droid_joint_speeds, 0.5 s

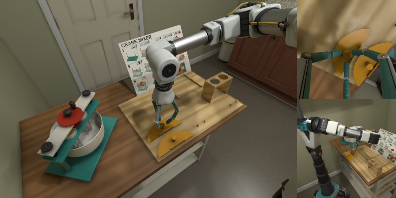R joints 52 67 -71 116 -111 81 79, 376 -261 60, 0 0 -100, -86 50 0, 29, tips 0 -21 199, 18 10 200, -18 11 200. Torso joints 490. Base. Camera 216 132 616, 35 -62 -70, -89 -45 -5

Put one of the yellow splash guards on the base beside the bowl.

[-0.07, -0.03, -0.03, -0.05, -0.07, -0.07, 0.00, 0.87, 0.000, 0.008, 0.000, -0.008, -0.005, 0.000, 0.008, -0.003, 0.001, 0.000, 0.000, 0.000, 0.000]
